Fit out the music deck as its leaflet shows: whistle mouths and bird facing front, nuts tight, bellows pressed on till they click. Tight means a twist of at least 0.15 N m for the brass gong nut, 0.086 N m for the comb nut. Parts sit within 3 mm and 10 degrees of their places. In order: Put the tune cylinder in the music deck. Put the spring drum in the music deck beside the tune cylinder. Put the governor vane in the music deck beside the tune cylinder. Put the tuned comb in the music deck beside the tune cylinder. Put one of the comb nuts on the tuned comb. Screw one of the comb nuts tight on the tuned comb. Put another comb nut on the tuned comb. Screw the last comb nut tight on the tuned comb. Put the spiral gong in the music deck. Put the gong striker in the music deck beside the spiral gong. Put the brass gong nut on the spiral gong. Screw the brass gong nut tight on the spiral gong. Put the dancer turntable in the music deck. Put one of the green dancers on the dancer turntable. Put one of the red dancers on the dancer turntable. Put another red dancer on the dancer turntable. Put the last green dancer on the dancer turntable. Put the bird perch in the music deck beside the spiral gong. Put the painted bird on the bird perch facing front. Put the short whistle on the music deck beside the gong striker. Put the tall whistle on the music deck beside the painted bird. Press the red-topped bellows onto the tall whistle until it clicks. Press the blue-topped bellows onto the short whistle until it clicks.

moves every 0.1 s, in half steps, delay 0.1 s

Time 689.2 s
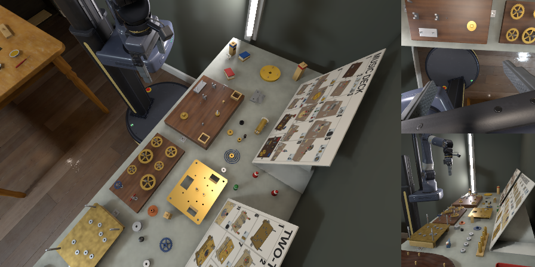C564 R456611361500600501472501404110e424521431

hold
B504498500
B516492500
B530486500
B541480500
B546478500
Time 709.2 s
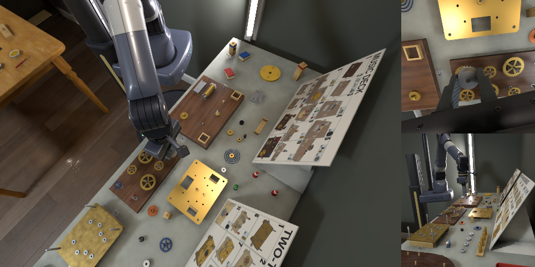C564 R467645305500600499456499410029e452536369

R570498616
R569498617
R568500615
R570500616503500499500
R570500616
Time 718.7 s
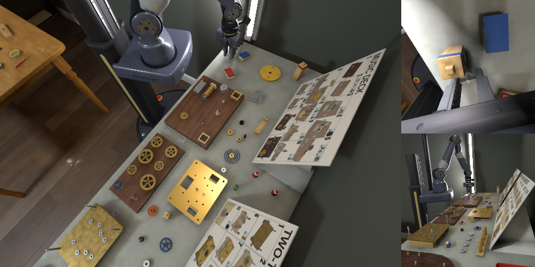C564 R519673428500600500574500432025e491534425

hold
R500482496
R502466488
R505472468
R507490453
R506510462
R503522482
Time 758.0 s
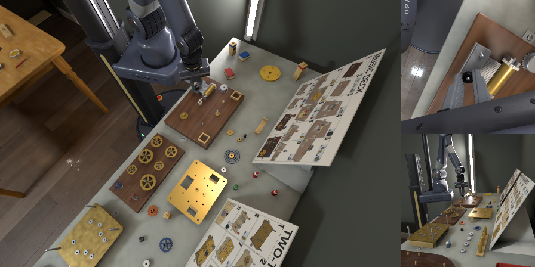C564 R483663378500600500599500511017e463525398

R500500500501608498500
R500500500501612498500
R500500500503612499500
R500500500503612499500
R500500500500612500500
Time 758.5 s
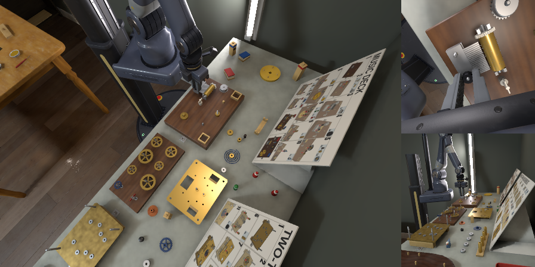C564 R483663378501600500562500421017e463525398

R500500500500612500500
R500500500501612498500
R500500500501612498500
R500500500503612499500
R501500498503612499500
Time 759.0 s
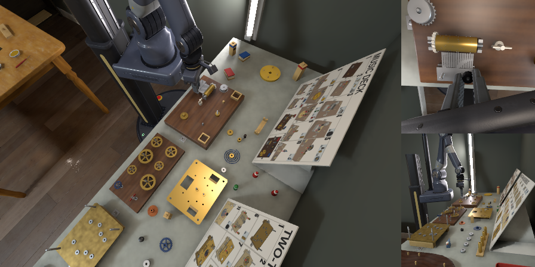C564 R483663378500600500462500408017e463525398

R501500498501614498500
R501500498501612498500
R501500498501610498500
R501500498501612498500
R501500498501612498500
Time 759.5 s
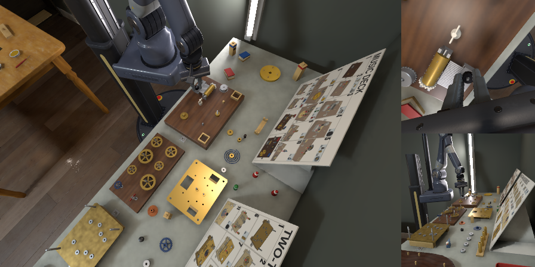C564 R483663378500600500401500488017e463525398

R501500498501612498500
R501500498501614498500
R501500498501614498500
R501500498501612498500
R501500498500612500500
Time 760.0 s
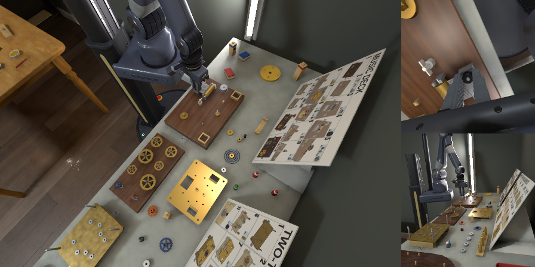C564 R483663378500600500441500581017e463525398

R500500500500612500500
R500500500501612498500
R500500500501610498500
R500500500501604498500
R500500500500566500500
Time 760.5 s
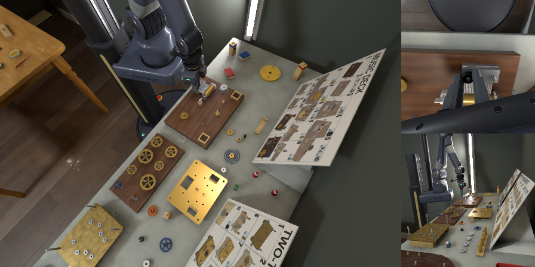C564 R483663378500600500540500592017e463525398

hold
hold
R500500500500500500500
R500500500500500500514
R500500500500500500508
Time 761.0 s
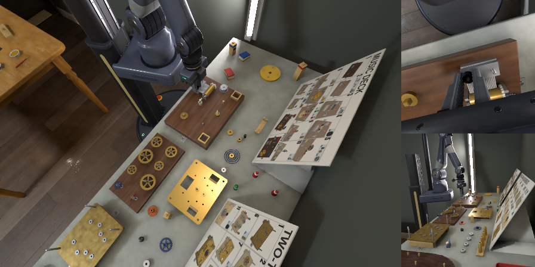C564 R483663378500600500557500582017e463525398

hold
hold
R498500499500492500500
R498500499500454500500
R500500500500412500500
R500500500500392500500
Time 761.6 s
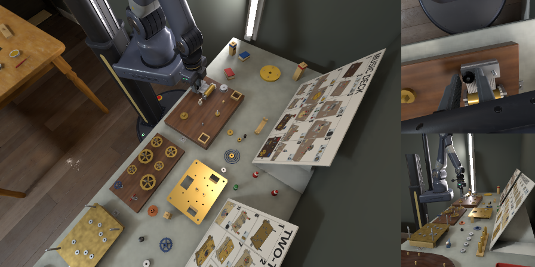C564 R483663378500600500544500590025e463525398

R500500500499388502500
R500498500499388502500
R500498500500386500500
R498500499500388500500
R498500499498388499500
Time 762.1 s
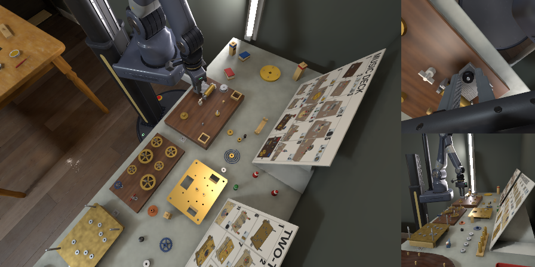C564 R483663378500600500445500584025e463525398

R500500500498388499500
R500500500499388502500
R500500500499388502500
R500500500500388500500
R500500500500388500500
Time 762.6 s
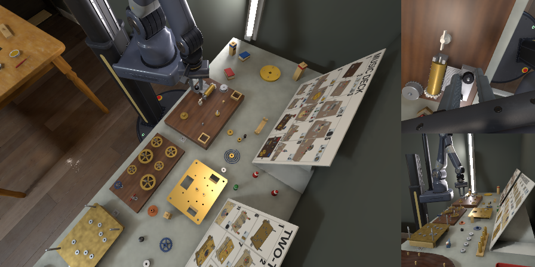C564 R483663378500600500400500494025e464525398

R498500499499388502500
R498498499497386501500
R500498500498388499500
R500500500500388500500
R500500500499388502500
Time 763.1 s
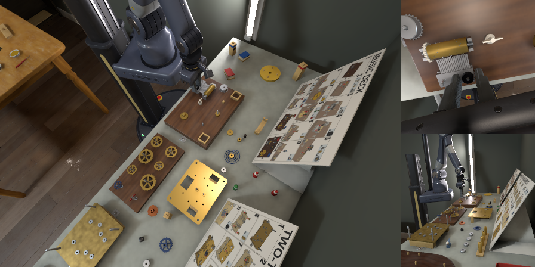C564 R483663378501600500447500415025e463525398

R500500500499388502500
R500500500500388500500
R498500499500386500500
R498500499498388499500
R500500500498388499500
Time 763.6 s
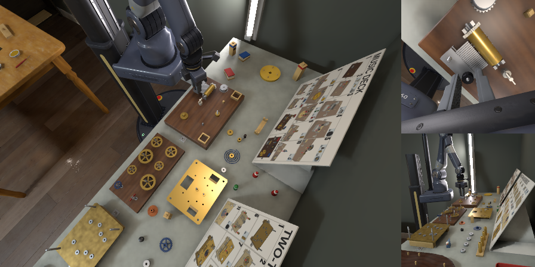C564 R483663378500600501557500418025e463525398

R500498500497388501497
R500498500497388501507
R500500500500398500490
R500500500500436500486
R498500499500476500500
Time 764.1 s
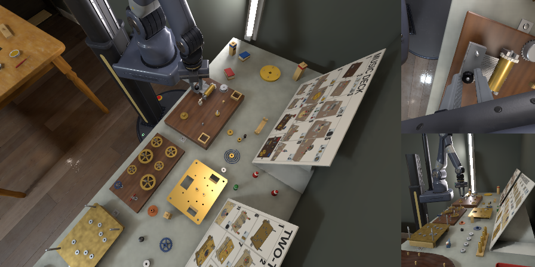C564 R483663378500600500600500507020e463525398

hold
R500500500500508500500
R500500500500548500500
R500500500500592500500
R500500500501612498500
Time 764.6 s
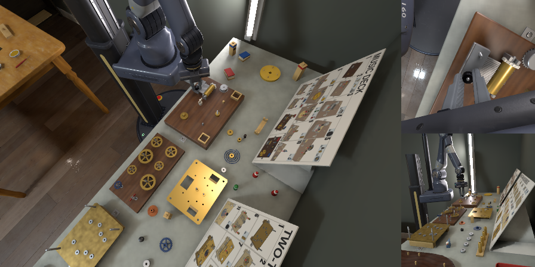C564 R483663378500600500600500503017e463525398

R500500500501612498500
R500500500501614498500
R500500500501614498500
R500500500501614498500
R500500500501614498500
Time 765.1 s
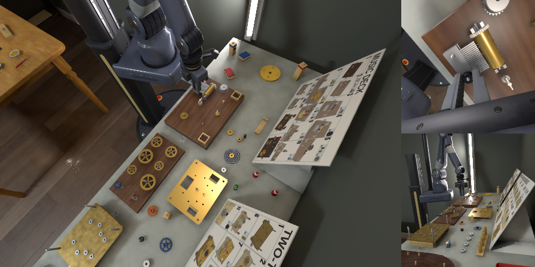C564 R483663378500600500552500414017e464525398

R500500500501614498500
R500500500503614499500
R500500500503614499500
R501500498501614498500
R501500498501614498500
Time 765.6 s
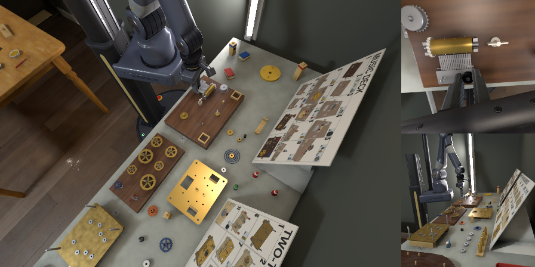C564 R483663378500600500450500414017e464525398

R501500498501614498500
R501500498501614498500
R501500498501614498500
R501500498501614498500
R501500498501606498500
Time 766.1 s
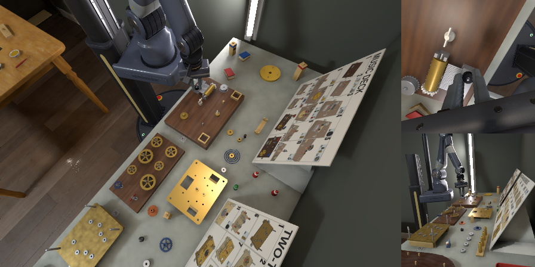C564 R483663378500600500400500493017e464525398

R501500498501568498500
hold
hold
hold
R501500498499516497500
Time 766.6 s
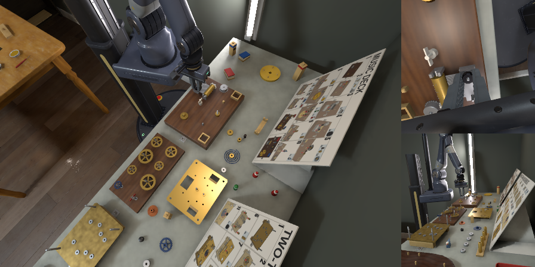C564 R483663378500600500414500552017e464525398

R501500498499534497500
R501500498498540499500
R501500498500538500500
R501500498501538498500
R501500498501538498500
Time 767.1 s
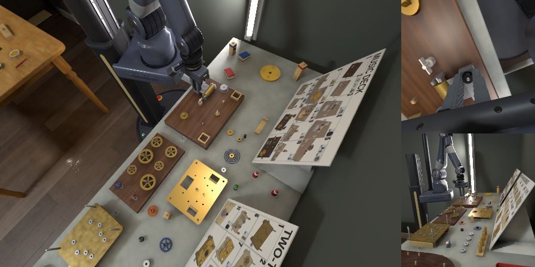C564 R483663378500600500432500573017e464525398

R501500498500538500500
R501500498498540499500
R500500500498540499500
R500500500500538500500
R500500500500538500500
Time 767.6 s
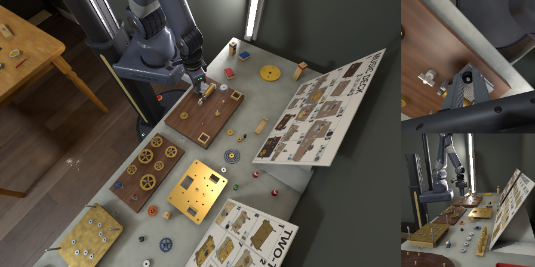C564 R483663378500600500463500593017e464525398

R500500500500540500500
R500500500500540500500
R500500500500538500500
R500500500500528500500
R500500500500518500500
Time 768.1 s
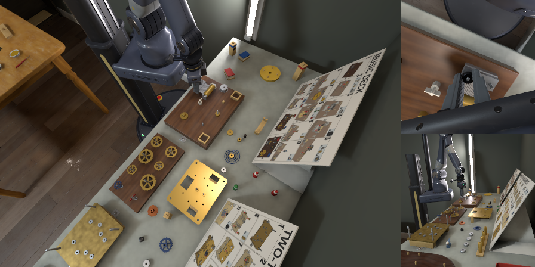C564 R483663378500600500495500600017e464525398

R500500500500514500500
R500500500500494500500
hold
hold
hold
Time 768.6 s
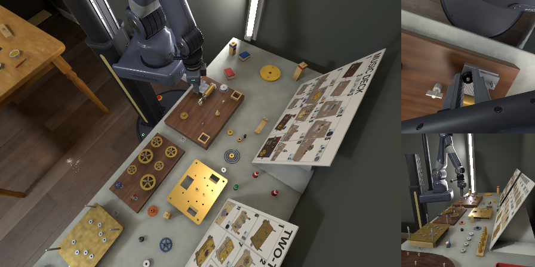C564 R483663378500600500503500600017e464525398

hold
R500500500500514500500
R500500500500528500500
R500500500500532500500
R500500500500530500500
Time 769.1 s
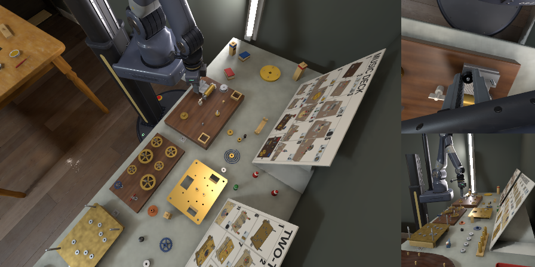C564 R483663378500600500513500599017e464525398

R500500500500520500500
hold
hold
R498500499500500500515
R498500499500500500510
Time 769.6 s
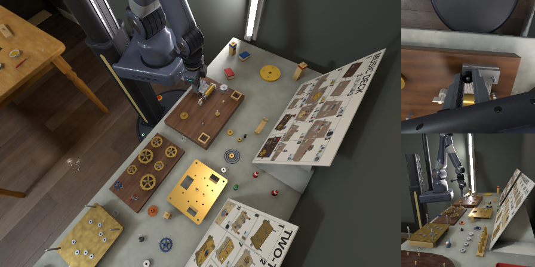C564 R483663378500600500527500596017e464525398

hold
hold
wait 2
R500480500
R504458501498494499506
R519434501496484499500
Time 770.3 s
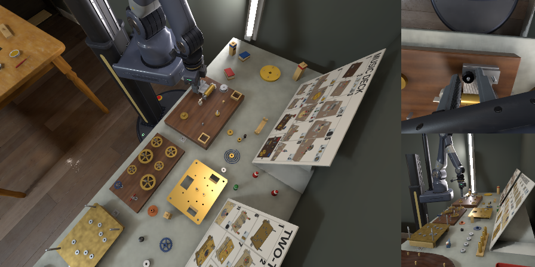C564 R483663378500600500527500596027e462524399

R540422502494474498500
R573426504491464497500
R602442506488456498500
R618464505487450500500
R624480505485444499500
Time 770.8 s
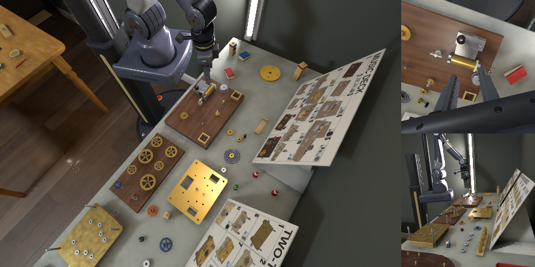C564 R498644379503600493500507600033e452521413

R629490507483438500500
R629498507482438502500
R626500506482436504500
R626500506479434505500
R621500507478436507500
